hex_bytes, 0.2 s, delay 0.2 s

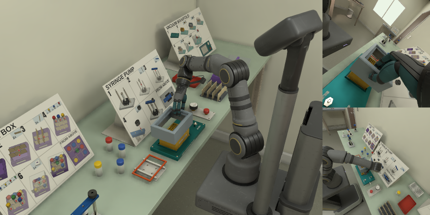R 77 848 1210, 5 98 -18, -52 -13 -85, 14, tips 13 27 104, 16 54 106, 3 53 104. Base. Camera 974, 0 56 83, 100 1 0

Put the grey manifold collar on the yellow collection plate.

7EE7EC89B800800800FF6800800800800800800800800800800800800
